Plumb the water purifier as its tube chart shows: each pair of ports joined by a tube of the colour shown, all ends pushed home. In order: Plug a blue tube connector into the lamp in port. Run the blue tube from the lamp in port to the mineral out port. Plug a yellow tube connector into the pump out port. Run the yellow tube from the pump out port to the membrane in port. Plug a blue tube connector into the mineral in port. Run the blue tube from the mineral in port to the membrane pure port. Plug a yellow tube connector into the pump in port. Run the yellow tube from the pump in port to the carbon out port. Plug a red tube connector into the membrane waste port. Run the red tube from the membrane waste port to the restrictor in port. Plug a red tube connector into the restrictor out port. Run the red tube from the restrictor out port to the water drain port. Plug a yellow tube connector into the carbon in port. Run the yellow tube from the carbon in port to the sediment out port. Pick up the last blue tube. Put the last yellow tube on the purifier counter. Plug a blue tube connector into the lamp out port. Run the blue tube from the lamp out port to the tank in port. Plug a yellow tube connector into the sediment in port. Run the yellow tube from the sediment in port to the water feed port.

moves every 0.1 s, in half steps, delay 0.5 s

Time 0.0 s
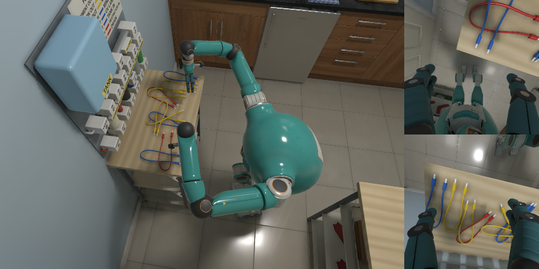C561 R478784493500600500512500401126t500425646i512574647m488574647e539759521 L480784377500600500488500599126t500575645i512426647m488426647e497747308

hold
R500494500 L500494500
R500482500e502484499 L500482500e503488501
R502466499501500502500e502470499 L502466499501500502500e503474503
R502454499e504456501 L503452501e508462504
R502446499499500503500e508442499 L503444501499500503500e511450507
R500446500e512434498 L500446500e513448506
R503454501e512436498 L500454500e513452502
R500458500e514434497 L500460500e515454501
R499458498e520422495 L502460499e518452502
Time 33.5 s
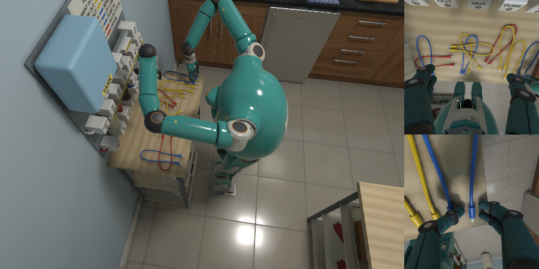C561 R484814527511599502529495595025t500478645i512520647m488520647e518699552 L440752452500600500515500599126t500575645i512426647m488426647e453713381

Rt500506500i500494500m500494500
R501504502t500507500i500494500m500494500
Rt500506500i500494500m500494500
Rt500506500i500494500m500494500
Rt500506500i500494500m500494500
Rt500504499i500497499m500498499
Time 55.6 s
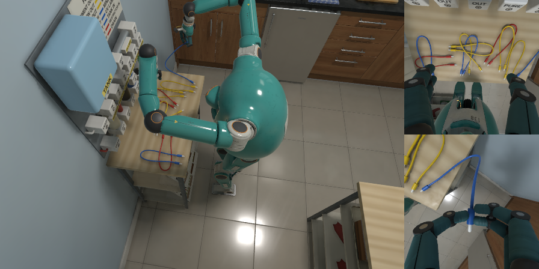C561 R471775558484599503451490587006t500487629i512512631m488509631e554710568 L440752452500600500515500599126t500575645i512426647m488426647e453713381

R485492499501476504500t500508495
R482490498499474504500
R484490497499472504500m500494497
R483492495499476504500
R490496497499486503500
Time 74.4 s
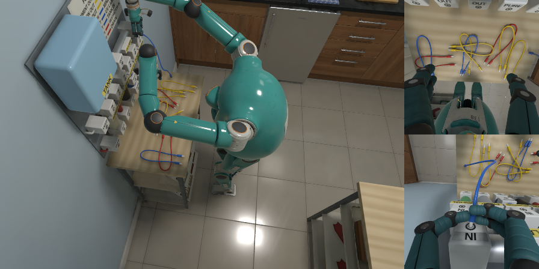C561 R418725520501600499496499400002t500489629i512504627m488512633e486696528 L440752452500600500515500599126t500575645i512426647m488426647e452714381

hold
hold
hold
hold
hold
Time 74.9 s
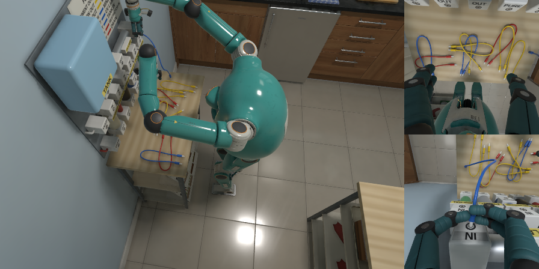C561 R418725520501600499496499400001t500489629i512504627m488512633e486696528 L440752452500600500515500599126t500575645i512426647m488426647e452714381

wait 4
Rt500507495i500502502m500485490
hold
L500500500500498500500t500498501i500501501m500501501
L501498502499494498500t500495502i500504502m500504502
L502496506499488496500t500496500i500505500m500505500e505482507
L503494508496480495500t500494502i500505501m500505501e510470509
Ri500503503m500485489 L501494510495476493500t500502499i500498499m500498499e509470514
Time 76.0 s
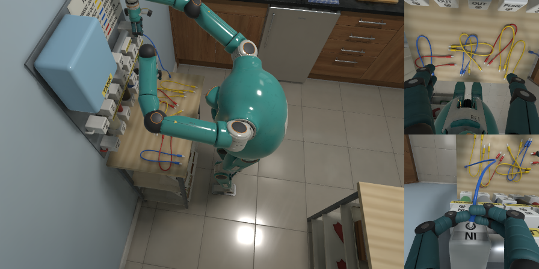C561 R418725520501600499496499400001t500489629i512504627m488512633e486696528 L440752452500600500515500599126t500575645i512426647m488426647e452714381

L502492512497472492500t500498499i500502499m500502499
L502492512497468491500t500493498i500505499m500505499e507484519
L503490514497468491500t500495500i500502500m500502500
L503490514497468491500t500501499i500499499m500499499
L503492514496468489500t500499500i500504500m500504500
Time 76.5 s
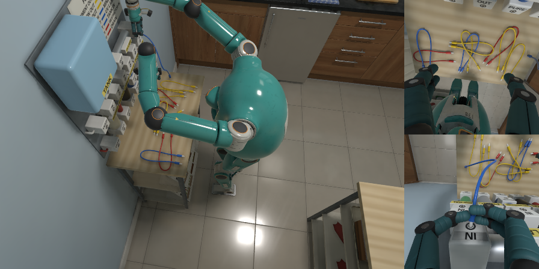C561 R418725520501600499496499400001t500489630i512504627m488511633e486696528 L441751453504600498501502600122t500570647i512430648m488430648e454708383

L501490515498468488500t500492500i500511500m500511500
L502492516500468489500t500489500i500511500m500511500
L503492516500468489500t500495501i500503501m500503501
L502492516500468487500t500505500i500500499m500500499
L502492516502468487500t500498500i500504500m500504500
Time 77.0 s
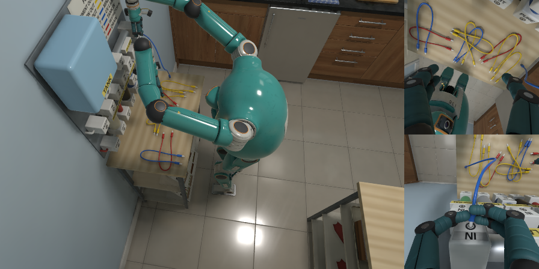C561 R418725520501600499496499400002t500489630i512504628m488511633e486696528 L442749457514599497471507595117t500567646i512433647m488433647e455706389

L502494516502468489500t500492499i500510499m500510499
L500494517502468489500t500488499i500511500m500511500
L500492517504470488500t500490499i500505500m500505500
L500492517506470487500t500493500i500505500m500505500
L502494518506468487500t500495500i500505500m500505500
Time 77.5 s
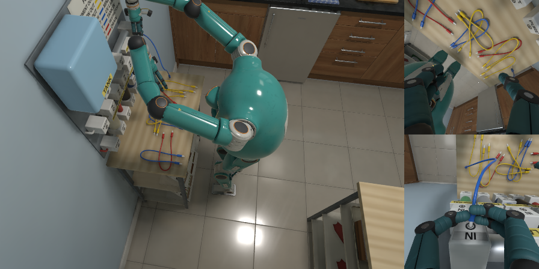C561 R418725520501600499496499400002t500489630i512504628m488511633e486696528 L443746461525597503444512582102t500562646i512442647m488442647e456706392

L501496521506468487500t500502501
Rt500507496i500504504m500484489 L500494519509470488500t500504500i500501500m500501500
L500494519509470488500t500498500i500505495m500505495
L501494521509468488500i500505494m500505494
L501494521511468490500t500491494i500505493m500505493
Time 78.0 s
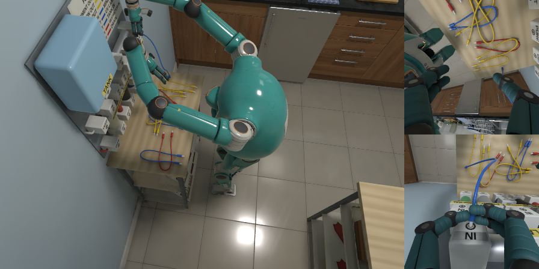C561 R418725520501600499496499400002t500489630i512504628m488511633e486696528 L444744466534593516424517562077t500547646i512453647m488453647e455708392

L499494522514470491500t500496497i500503495m500503495
L497496522514470491500t500495494i500503495m500503495
L496494525514470491500t500495493
L497494527514470491500i500503495m500503495
L495494527514470493500t500497494
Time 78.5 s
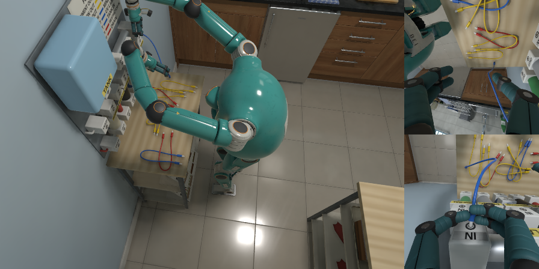C561 R418725520501600499496499400002t500489630i512504628m488511633e486696528 L444742473536587534410522539067t500545645i512461641m488461641e454710387

L495496527517470494500t500498496i500503495m500503495
L494496530518470496500t500498496
L494496532518472496500t500497496i500503497m500503497
L492496532518472498500t500497497i500502499m500502499
L490496533517470500500t500497502i500503499m500503499
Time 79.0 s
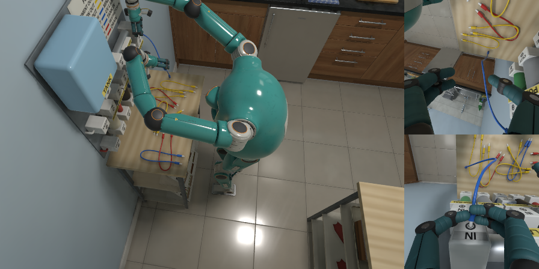C561 R418725520501600499496499400002t500489630i512504629m488511633e486696528 L443741480530578554405527515054t500537635i512465634m488465634e453712381

L491496535518470502500t500502502i500501500m500501500
L491496535520472502500t500500501i500501500m500501500e506480492
L489498536520472503500t500495497i500504499m500504499
L489496536519472506500t500495497i500502500m500502500
L492498532517476507500t500497498i500503499m500503499
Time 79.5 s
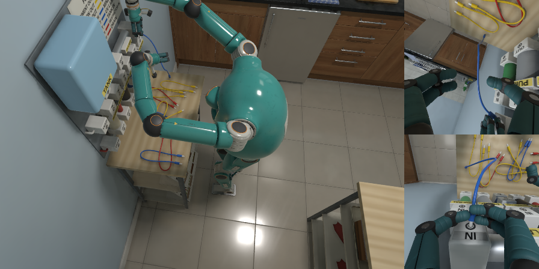C561 R418725520501600499496499400002t500489630i512504629m488511633e486696528 L441739489514567573405529492047t500533630i512469631m488469631e452713376

L493498528513480506500i500500501m500500501
L495498521510486503500
L496498514507490502500
hold
hold
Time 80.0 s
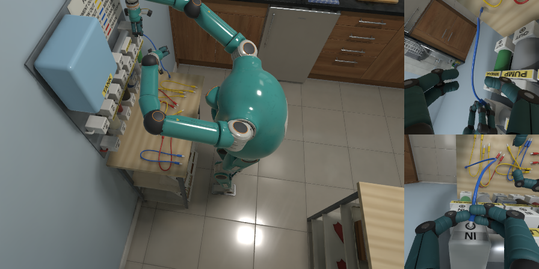C561 R418725520501600499496499400002t500489630i512505629m488511633e486696528 L438738499492553584408528473041t500529629i512472630m488472630e455705376

hold
hold
L499502504t500499500i500501500m500501500
L498506507t500498499i500502499m500502499
L498508511t500497500i500502500m500502500
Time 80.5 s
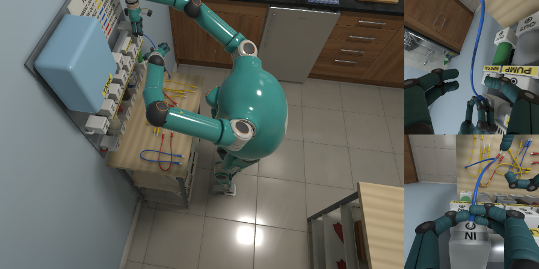C561 R418725520501600499496499400002t500489631i512505629m488511633e486696528 L437738503484548586410528467041t500530629i512472631m488472631e457699379

L496508514i500502499m500502499
L495510517t500498501i500503500m500503500
L494510519t500499500i500501500m500501500
L496510518t500498499i500503499m500503499
L496512518t500496500i500504500m500504500
L495512517
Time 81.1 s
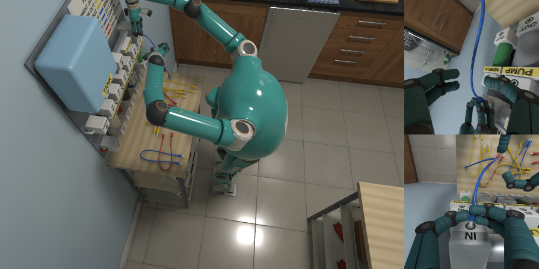C561 R418725520501600499496499400002t500489631i512505629m488511633e486696528 L437739504484548586410528467038t500528629i512473631m488473631e457699381

L495508515t500501500i500500501m500500501
L497506510t500499499i500502500m500502500
L498504507t500501500i500501500m500501500
Lt500498499i500502499m500502499
Lt500498501i500501500m500501500
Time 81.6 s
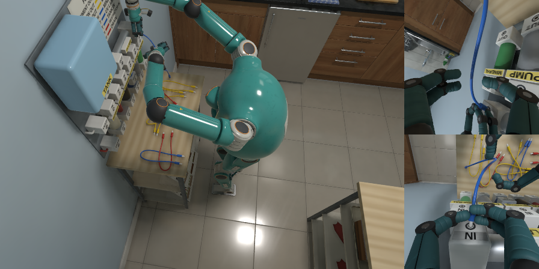C561 R418725520501600499496499400002t500489631i512505629m488511633e486696528 L436742509484548586410528467030t500524629i512477630m488477630e456702386

Lt500498500i500501500m500501500
Lt500498501i500503501m500503501
Lt500496500i500504500m500504500
Lt500496500i500505500m500505500
Lt500496500i500505500m500505500
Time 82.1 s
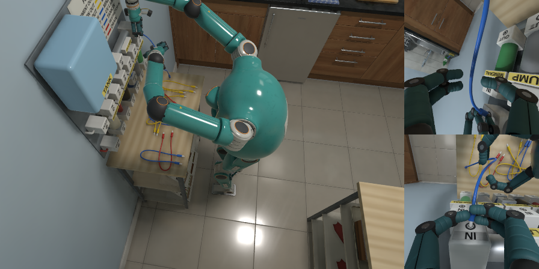C561 R418725520501600499496499400002t500489631i512505629m488511633e486696528 L435743511484548586410528467026t500522629i512479630m488479630e456703388

Lt500497500i500505500m500505500
Lt500497500i500505500m500505500
Lt500497500i500505500m500505500
Lt500496500i500505500m500505500
Lt500496500i500505500m500505500
Lt500496500i500505500m500505500
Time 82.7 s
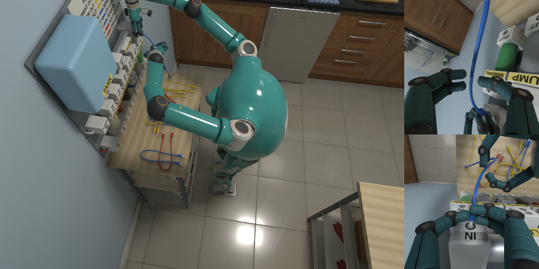C561 R418725520501600499496499400002t500489631i512505629m488511633e486696528 L435743511484548586410528467015t500518630i512485631m488485631e456703388

Lt500496500i500505500m500505500
Lt500496500i500505500m500505500
Lt500495500i500505500m500505500
Lt500494499i500506499m500506499
Lt500497498i500503498m500503498
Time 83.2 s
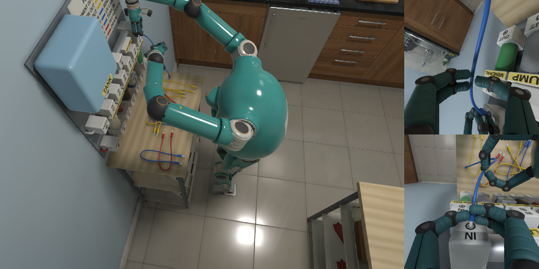C561 R418725520501600499496499400002t500489631i512505629m488511633e486696528 L435743511484548586410528467004t500513630i512492631m488492631e456703388

Lt500494496i500505497m500505497
Lt500492494i500506495m500507495
Li500506496
hold
hold
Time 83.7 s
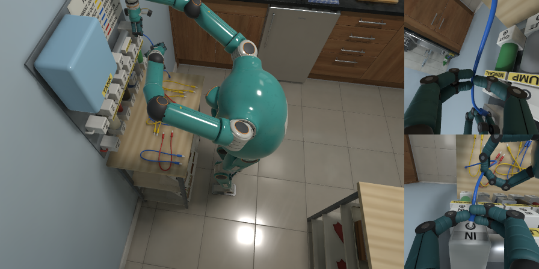C561 R418725520501600499496499400002t500489631i512505629m488511633e486696528 L435743511484548586410528467000t500511632i512495632m488495633e456703388

hold
hold
hold
R500500500500500500500
hold
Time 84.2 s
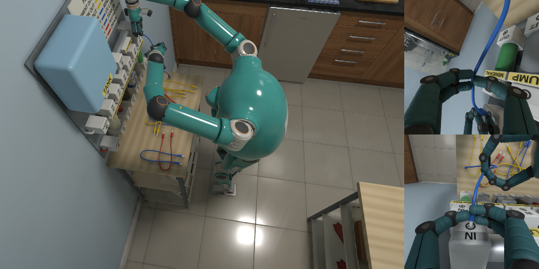C561 R418725520501600499496499400002t500489631i512505629m488511633e486696528 L435743511484548586410528467000t500510631i512495631m488495632e456703388

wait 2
Rt500504498i500502502m500490494
R498500501t500501499i500500501m500498499
R498500501501500502500t500499500i500501500m500501500
Rt500497500i500503500m500503500
Rt500496500i500505500m500504500
R498500501t500494499i500509500m500506499
Rt500493499i500514501m500507498
Ri500514502m500505498
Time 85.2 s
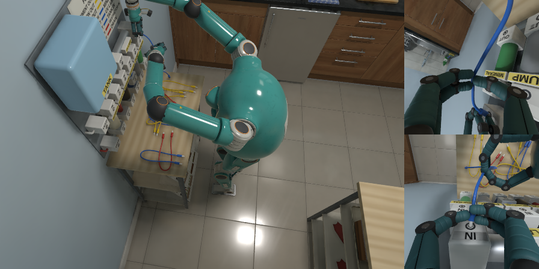C561 R418725520501600500496500400002t500489631i512504629m488511633e486696528 L435743511484548586410528467000t500510631i512495631m488495632e456703388

Ri500508502
Ri500502501m500500499
hold
R502500499501502502500
R504502499500504506500
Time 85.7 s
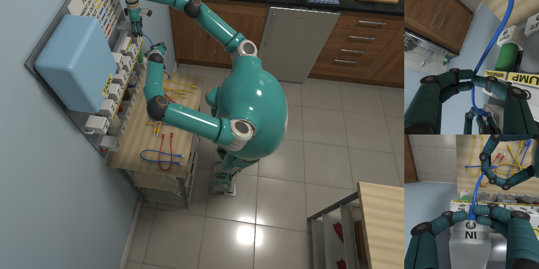C561 R418725520500600500496500400018t500482630i512515629m488518632e486696528 L435743511484548586410528467000t500510631i512495631m488495632e456703388

R506504500501506508500
R508504499500506511500
R508504497500508513500
R509504497501508515500
R510504499501508515500
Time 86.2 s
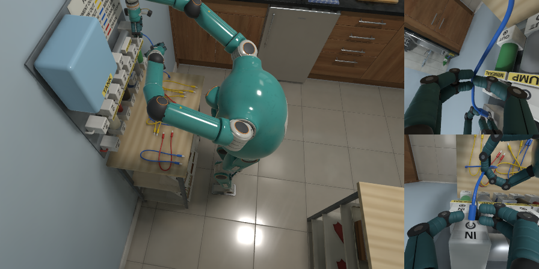C561 R418725520499600500495500400023t500479630i512519630m488519630e487696531 L435743511484548586410528467000t500510631i512495631m488495632e456703388

R510504499500508513500
R508506497500508513500
R508506497503508514500
R509504497503508514500
R509504497503508514500
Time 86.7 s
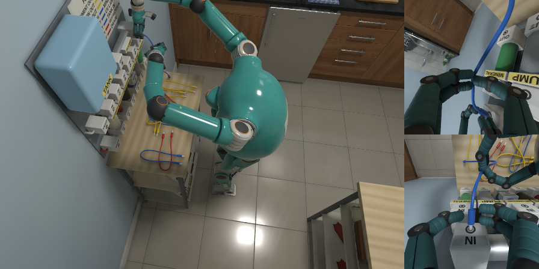C561 R420727519487599502489500401023t500479630i512519630m488519630e494697540 L435743511484548586410528467000t500510631i512496631m488495632e456703388

R509506497503508514500
R509506497502508512500
R509504497501508510500
R508502497501506510500
R504502499501504508500
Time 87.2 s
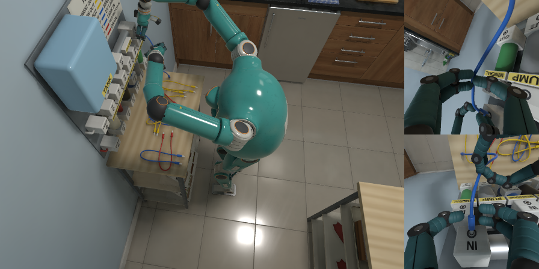C561 R422728518474596506481501402023t500479630i512519630m488519630e501697547 L435743511484548586410528467000t500510631i512496631m488495632e456703388

R502502499
hold
hold
hold
hold
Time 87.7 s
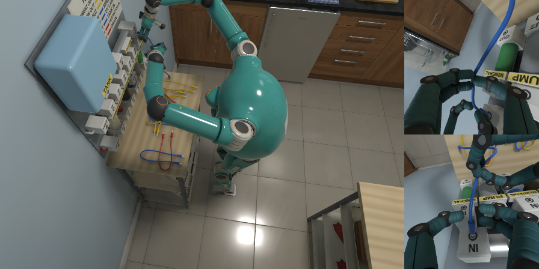C561 R424729518464593510474500403023t500479630i512519630m488519630e505697550 L435743511484548586410528467000t500510631i512496631m488495632e456703388

hold
hold
hold
hold
hold
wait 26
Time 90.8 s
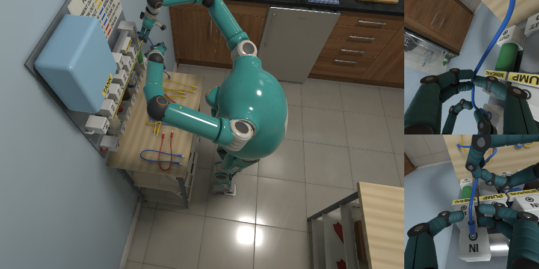C561 R424729518464593510474500404023t500479630i512519630m488519630e505698551 L435743511484548586410528467000t500510631i512496631m488495632e456703388

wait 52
R500500500501502502500
R500502500501502504500
R498502501502502506500
R498502501502500506500
R498504501503500508500
R498504501501500508500
R501502502500500506500e510496505
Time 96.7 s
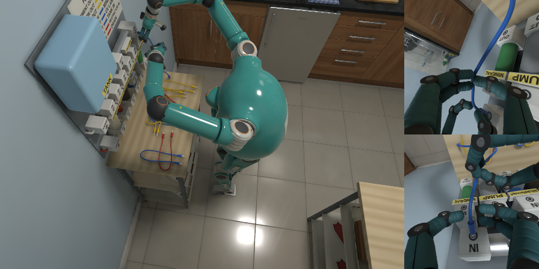C561 R424729518462592511473500404023t500479630i512519630m488519630e506698551 L435743511484548586410528467000t500510631i512496631m488495632e456703388

hold
hold
hold
Rt500506500i500495500m500495500
hold
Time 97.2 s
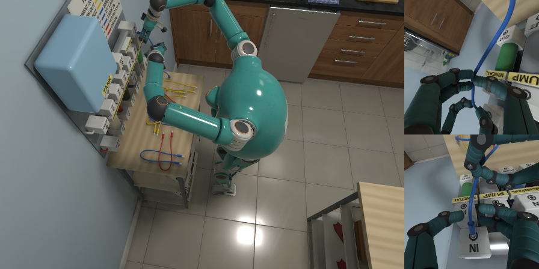C561 R424730518457589512472500404023t500479630i512519630m488519630e508698552 L435743511484548586410528467000t500510631i512496631m488495632e456703388

Rm500495500 L500500500
Rt500503500i500495500m500495500
Rt500503500i500495500m500495500
Rt500503500m500495500
Rt500504500i500495500m500495500
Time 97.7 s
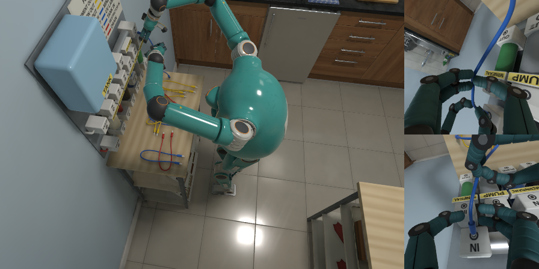C561 R424730518457589512472500404016t500483630i512516630m488516631e508698552 L435743511484548586410528467000t500510631i512496631m488495632e456703388

Rt500504500i500495500m500495500
Rt500504499i500495500m500499500
Rt500505499i500495500
Rt500500499i500494499m500501499
Ri500494499
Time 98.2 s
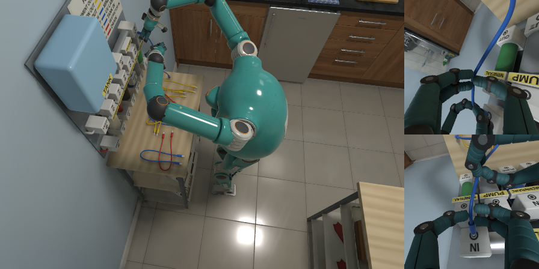C561 R424730518456589512473500404005t500488630i512510630m488510631e508698553 L435743511484548586410528467000t500510631i512496631m488495632e456703388

Rt500503498i500498498m500497499
Rt500506497i500497498m500496499
Rt500505497m500497499
Ri500497498
hold
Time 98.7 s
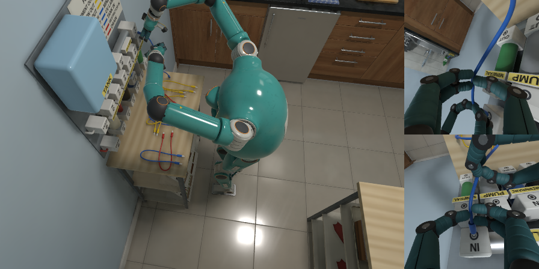C561 R424730518456589512473500404004t500487631i512507632m488510631e508698553 L435743511484548586410528467000t500510631i512496631m488495632e456703388

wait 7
R498500501
hold
hold
Rt500505498
Rt500505497m500497499
Rt500506497i500496498
Ri500496497m500496498
Rt500506496i500495497
Rt500506496
hold
hold
hold
hold
hold
